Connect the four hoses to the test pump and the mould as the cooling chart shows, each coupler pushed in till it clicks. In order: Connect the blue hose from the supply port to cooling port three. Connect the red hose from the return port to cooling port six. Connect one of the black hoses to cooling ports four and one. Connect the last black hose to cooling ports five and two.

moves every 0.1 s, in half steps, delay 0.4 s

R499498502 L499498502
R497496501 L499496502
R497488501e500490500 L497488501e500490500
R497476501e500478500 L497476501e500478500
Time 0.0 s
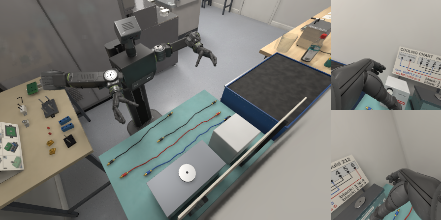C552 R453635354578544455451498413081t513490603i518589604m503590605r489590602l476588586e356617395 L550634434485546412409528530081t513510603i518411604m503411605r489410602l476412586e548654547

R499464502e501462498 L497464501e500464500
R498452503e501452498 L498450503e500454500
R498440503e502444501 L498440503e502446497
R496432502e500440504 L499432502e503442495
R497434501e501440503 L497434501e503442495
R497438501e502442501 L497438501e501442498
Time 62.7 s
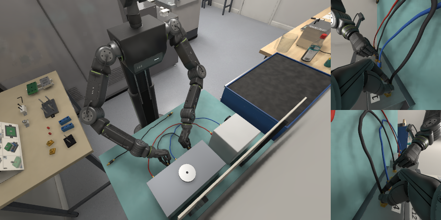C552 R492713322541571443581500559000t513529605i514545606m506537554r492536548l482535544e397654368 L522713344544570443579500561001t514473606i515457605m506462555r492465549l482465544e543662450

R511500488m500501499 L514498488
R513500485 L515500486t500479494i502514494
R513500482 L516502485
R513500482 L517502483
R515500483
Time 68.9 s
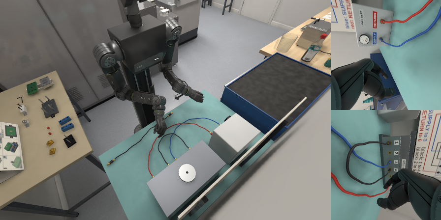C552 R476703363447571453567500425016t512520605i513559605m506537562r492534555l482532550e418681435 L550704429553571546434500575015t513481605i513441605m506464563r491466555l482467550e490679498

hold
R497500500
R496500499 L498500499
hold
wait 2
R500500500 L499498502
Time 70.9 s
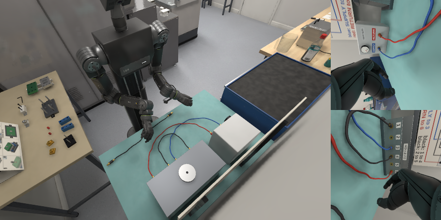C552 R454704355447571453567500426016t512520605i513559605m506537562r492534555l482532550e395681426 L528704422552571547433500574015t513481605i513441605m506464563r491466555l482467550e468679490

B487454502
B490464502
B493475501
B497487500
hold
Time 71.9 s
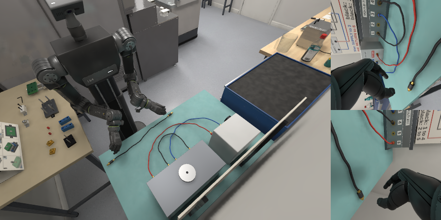C552 R413704339448571452568500427016t512520605i513559605m506537562r492534555l482532550e354681411 L486704407552571547432500574015t513481605i513441605m506464563r491466555l482467550e426679475

R483530490 L512530514e494498508
R478556483 L520556520
R474576481 L522576524500498500500
R474584481 L519584522
R478580483 L516580519
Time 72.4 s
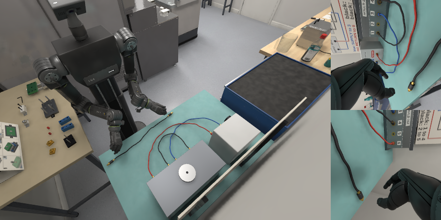C552 R413705339448571452568500426016t512520605i513559605m506537562r492534555l482532550e353681410 L487705407552571547432500574015t513481605i513441605m506464563r491466555l482467550e426679475

R483564490 L512564514
R489548494 L509548512
R492536497e491500486 L505536506
R495526496e492500481 L504526505
R497516498e492500484 L500516503
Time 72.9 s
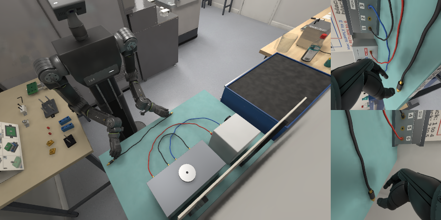C552 R408718336447570452568500426016t512520605i513559605m506537562r492534555l482532550e349681408 L491718411551571548432500573015t513481605i513441605m506464563r491466555l482467550e427679477

Re494500491
hold
hold
hold
R502498504t500505500i500495500 L499500502t500494500i500504500
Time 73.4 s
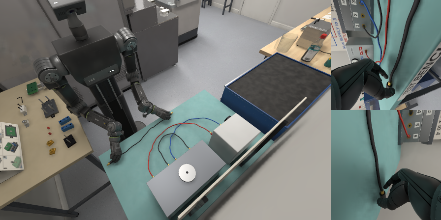C552 R407726334448570452568500426016t512520605i513559605m506537562r492534555l482532550e348681406 L492726412551571548432500573015t513481605i513441605m506464563r491466555l482467550e428679477

R505498504
Rt500505500i500494500 L500502500500502500500t500494500i500504500
Rt500505500i500494500 Lt500494500i500505500
Rt500505500i500494500 Lt500495500
Rt500505500i501494500 L499498502t500494500i500505500
Rt500505500i501494500 Lt500494500i500505500
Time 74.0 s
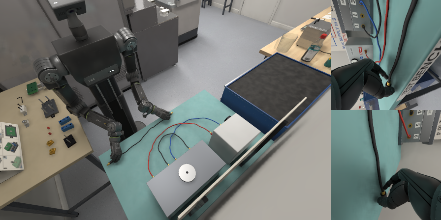C552 R407726335448571452568500427011t512523605i513555606m506537562r492534555l482532550e348681405 L492726412551571548432500573010t513477605i513444605m506464563r491466555l482467550e428679478

Rt500505500i501495500 L500498503t500494499i500505500
Rt501504499i501495498m500500499 Lt500497499i500502499
R497500500t501505498i501493497m500500497r500500498l500500498 Lt500493497i501507497m500500498r500500499l500500499
Rt501509497i501492497 Lm500500497r500500497l500500498
R497498500i501491498m500500497r500500497l501500498 Lt501492498i501508498
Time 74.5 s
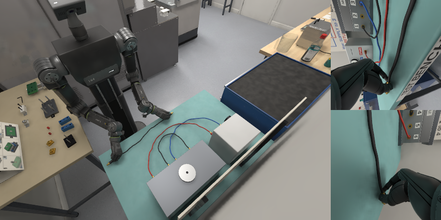C552 R408726335448571452568500427000t512529605i513548606m506537562r492534555l482532550e348681405 L492726412552571547432500574000t513469605i513450606m506464563r491466555l482467550e428679478

R499494502m500500497l501500498 L497494500t501492498i501507498m500500497l501500498
R500486503498500499500i502490497r500500498 L497488500m500500497r500500498l501500498
R504474505m500500498r500500498l500501498 L494476498i501508497r500500498
R505464506m500500498 L494464495t501491497m500500497r500500498l500500498
R507458508 L492456494r500500498
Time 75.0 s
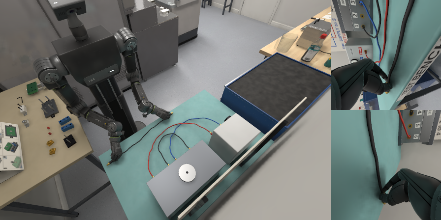C552 R408726335448571452568500427000t512530605i513547606m506537559r492534553l482532548e348681405 L492726413552571548432500574000t513468605i513451605m506464560r491466553l482467548e428679478

R507458508r499501499l500501499 L492458494m500500498l500499498
R504468505 L494470495
L497482498
Lm500499499r500499499
R499498502
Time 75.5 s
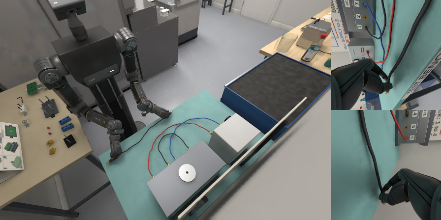C552 R408721335448571452568500427000t513530605i514547606m506537556r492534550l482533546e348681406 L491722412552571547432500574000t513468605i513451605m506463556r491466550l482467545e427679478

hold
L499500502
R507494498500498500500 L503494492
R520484487 L512484474500502500500
R542472477501492498500 L524472448499510502500
R565460466501484498500 L533462422499520502500
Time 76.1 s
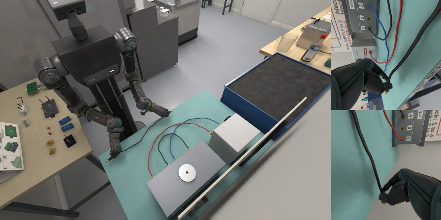C552 R409718336448571452568500427000t513530605i514547606m506537556r491535550l482534545e348681407 L491718411552571547432500574000t513468605i513451605m506462554r492465549l482466544e426679478

R580456463502472497500 L538458406498532503500
R586458465502464497500 L537458400498540503500
R587462470502458497500t501510498i501490497 L533462402498546503500e586506472
R587466478502456497500t501511497i501489496r500500499e522496434 L527466408496550502500e612500487
R585470484502456497500m500501499r500501499l500500499e514492415 L523472412496552502500e620494493
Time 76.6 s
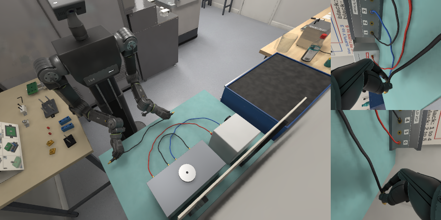C552 R416713332451571449572500430000t513530605i514547606m506537556r491535550l482534545e353682404 L495713402554572544437500578000t513468605i513451605m506462554r492465549l482466544e429680473

R585476486504456498500i501488496e507486398 L520478417498552503500e607490490
R582482491504456498500e502478387 L517482420499552504500
R576486492504456498500e504472391 L514484425499552504500
R571490496504454498500e508474409 L510488430499552504500
R567492498506454499500e514478435 L506490435498552506500
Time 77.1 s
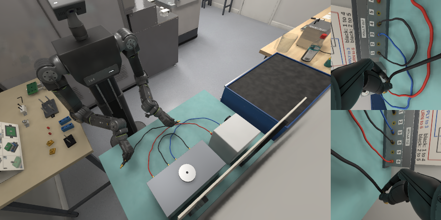C552 R437706326470573438590500456000t512530605i513547606m506538555r491535549l482534544e359681387 L502706380565573522468500595000t513468605i513451605m506462554r492465549l482466544e451681465

R563494502506454499500e519482454 L504494441499552504500
R562496504504456498500e518482459 L504498448498552503500
R558502506504456498500 L503502452498554503500
R554506505504456498500 L501504456498554503500
R548508503501454498500 L500506460500552503500
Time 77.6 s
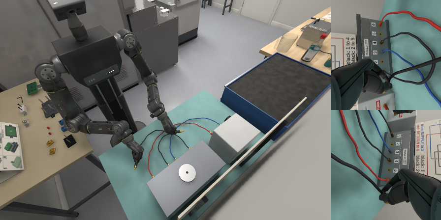C552 R451704324488574434598501482000t512530605i513546606m506538555r491536549l482534544e360677373 L504704366566575501500499600000t513468605i513451605m506462554r492465549l482466544e464678462

R542510504501454498500 L499510464499552502500
R536512502501454498500 L501514468499552502500
R530514500501456498500 L502516474499552502500
R527516498500456497500 L504516478498552499500
R524518495498456499500 L507518480498552499500
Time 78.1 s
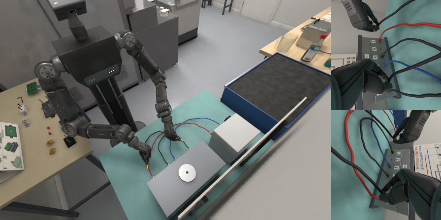C552 R465705325511575435599500517000t512530605i513546606m506538555r491536549l482534544e364672362 L504705354560576475539499592000t513468605i513451605m506462554r492465549l482466544e481670460

R520520493497456498500 L509520482497550498500
R516522489497460498500 L513522482497544498500
R516524482496468495500 L517522480494536498500
R518524473495478494500 L521522476492524497500
R515520474494488495500 L518518476492514497500
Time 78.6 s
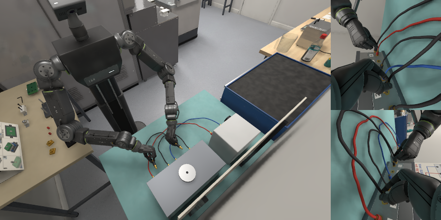C552 R471708325529574440590500543000t512530605i513546606m506538555r491536549l482534544e365666353 L504709348549575456567499574000t513468605i513451605m506462554r492465549l482466544e493661457

R510512483 L512510484495506496500
L503502492
hold
hold
hold
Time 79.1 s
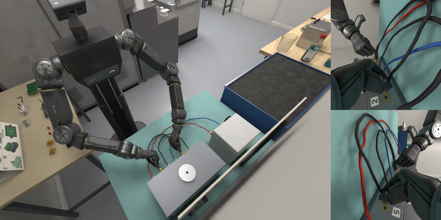C552 R476713320542571443581500559000t512530605i513546606m506538555r491536549l482534544e370657344 L508713343541572443581500559000t513467605i513451605m506462554r492465549l482466544e497655449

hold
hold
R496496502
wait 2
R498498503
hold
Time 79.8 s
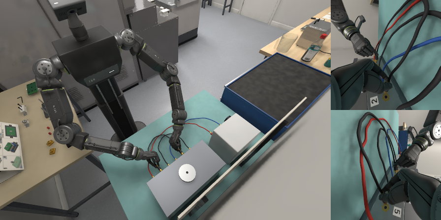C552 R476713320542571443581500559000t512530605i513546606m506538555r491536549l482534544e371657344 L508714342541571443581500559000t513467605i513451605m506462554r492465549l482466544e497655448

hold
R506502492 L508502493
R514504481503502500500 L516506485
R515502476 L519506482
R513500480 L515504484
R508498486 L508500489
R504496491 L504496491
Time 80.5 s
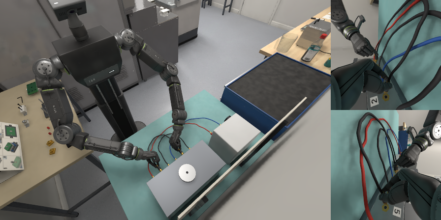C552 R476714319542571443581500559000t512530605i513546606m506538555r491536549l482534544e373656344 L508714342541571443581500559000t513467605i513451605m506462554r492465549l482466544e497656447

R506494495 L503494492
R508492493 L503492490
R509492494 L503494490
R508492493 L503494490
R506494495
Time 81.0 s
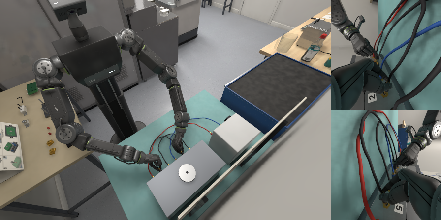C552 R479714315541572444581499559000t512530605i513546606m506538555r491536549l482534544e376654343 L511715339541571443581500559000t513467605i513451605m506462554r492465549l482466544e495656443

L502496494
hold
hold
hold
hold
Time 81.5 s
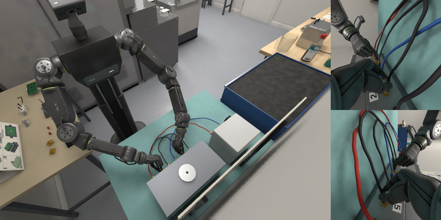C552 R480713315541572444581499559000t513530605i513546606m506538555r491536549l482534544e379652343 L512714337541571443581500558000t514468605i513451605m506462554r492465549l482466544e495656441

hold
R500496497t500515495i502485494m500500499r500500499 L502498497t500488496i502511497r500499499
R500496493t501516495i503484494l500501499 L504498495t500487495i502512496m500500499l500499499
R503496490r500500498 L504496491
R505498486m500500499 L507498488r500499499
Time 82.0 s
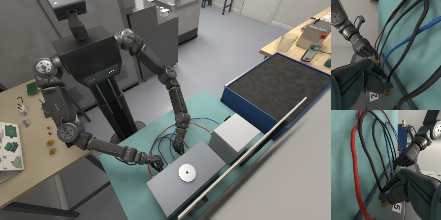C552 R481713314541572444581499559000t513530605i513546606m506538555r491536549l482534544e379652343 L512714337541571443581500559000t514468605i513451605m506462554r492465549l482466544e495656441

R508498486r500501499 L511498486
R509500484 L514500485m500500499
R510500483 L513498482
R510500483 L513500482
R510500483 L513500482
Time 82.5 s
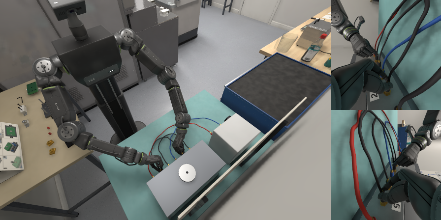C552 R481713313541572444581499559000t516530605i516546607m506538553r491536547l481535543e380652343 L512714336541571443581500558000t514467605i514451605m506462553r492464548l482465543e494656439

R508502486
hold
L510500490
hold
hold
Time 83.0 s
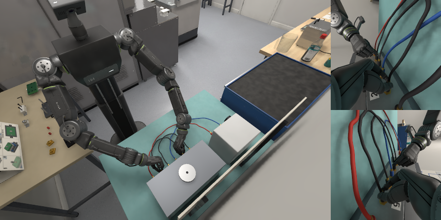C552 R482713312541572444581499559000t517530605i516546606m506538553r491536547l481535543e383651344 L513713335541572443581500558000t515468605i514452605m506462553r492464547l482465543e493655437

R501500496 L505500496
R496500502 L499500502
R494500505 L496500505
R492500507 L495498506
L495498506
L495498506
hold
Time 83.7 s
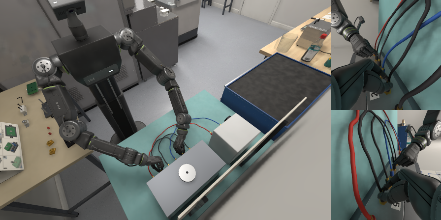C552 R482713312541572444581499559000t516530605i516546606m506538553r491536547l481535543e382651343 L513713335541571443581500558000t514468605i514452605m506462553r492464547l482465543e493656437

R495498506
hold
hold
hold
R498496503 L498498503
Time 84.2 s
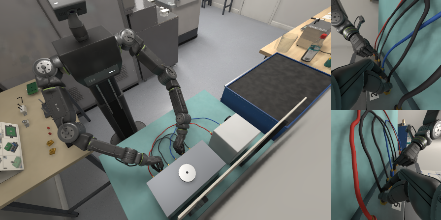C552 R482713312541572444581499559000t515530605i516546606m506538553r491536547l481535543e380651342 L513714336541571443581500559000t513468605i513451605m506462553r492464547l482465543e494656440

Rt500510496i500489496m500500502r500500501l500499501 L499498502t501493497i501507497m500500502r500501501l500501501
R499496502t499498499i498502499m500499506r500499503l500499503 Lt500504499i500497499m499501506r500502505l500501503
R499494502t498491499i497511499m500500506r500498507l501497505 L497496500t500512500i499491500m499500506r500502507l501503505
R499492502t499490499i498513498m500500505r500499504l501499505 L497494500t500513500i500490500m499501507r500501504l501502505
R498490503t499491499i498512499m500500504 L498490503r500500502
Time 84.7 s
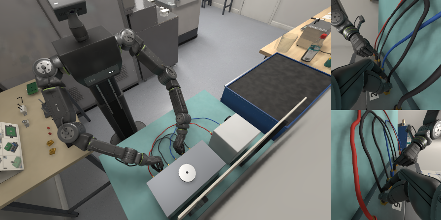C552 R482713313541572444581499559000t514530605i516546606m506538553r491536547l481535543e380651343 L513714336541571443581500559000t513468604i513451605m506462553r492464548l482465543e494656440

R486482512t500496500i499505500m499500502r500500502l500500501 L493480512t500504500i500497500r500500502l500500502
R473470522m499500501l500500501 L488468529m500500501
R450452533m500500501 L485452554
R428440536t500501500 L486440579t500499500
R407430530r500499501 L492434597
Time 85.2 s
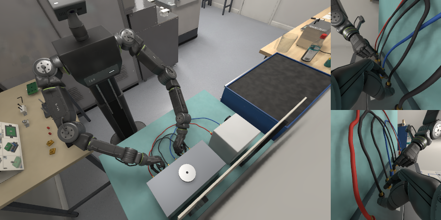C552 R482712313541572444581499559016t513520604i513559605m506537561r492535552l482533549e380651342 L513713336541571443581500559015t513480604i513441605m505464561r492466554l482468549e494656440

R394430525 L501430608
R386432519 L510434613e536444612
R384438515 L518436613
R390444510 L520444607
R400452507 L521452596
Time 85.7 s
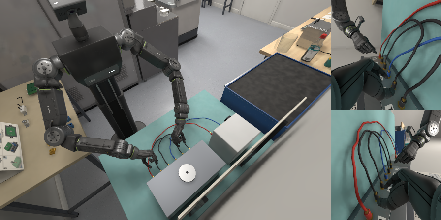C552 R470702318541571443581499558016t513520604i513559605m506537562r492534555l482533550e365653340 L512703349542571443581500559015t513480604i513441605m505464562r492466555l482468550e502651454

R418462503 L518462579
R436472502 L516470559
R460484500 L510480537
R479492502
hold
